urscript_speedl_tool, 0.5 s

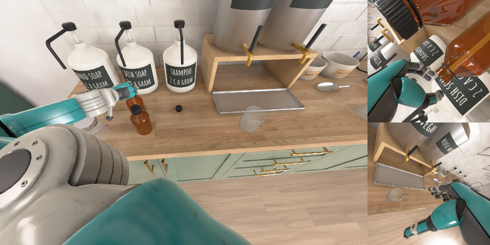R 172 16 204, 0 100 0, 65 0 76, 63, tips 10 -8 81, 14 69 82, 3 70 83, -8 70 80, -19 69 68. L -206 293 371, -30 38 87, -95 -8 -30, 24, tips 9 -14 82, 15 -48 83, 4 -48 83, -7 -26 44, -14 -26 39. Camera 436, 0 80 60, 100 0 0

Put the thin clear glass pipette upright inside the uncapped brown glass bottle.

speedl(in_tool([0.000, 0.000, 0.000, 0.00, 0.00, 0.00]), a=5) # right
rq_move(0) # right
set_thumb([0.000, 0.000, 0.000]) # right
set_index([0.000, 0.000, 0.000]) # right
set_middle([0.000, 0.000, 0.000]) # right
set_ring([0.000, 0.000, 0.000]) # right
set_little([0.000, 0.000, 0.000]) # right
speedl(in_tool([-0.060, 0.011, -0.045, 0.00, 0.00, 0.00]), a=5) # left
rq_move(155) # left
set_thumb([0.000, 0.000, 0.000]) # left
set_index([0.000, 0.000, 0.000]) # left
set_middle([0.000, 0.000, 0.000]) # left
set_ring([0.000, 0.000, 0.000]) # left
set_little([0.000, 0.000, 0.000]) # left
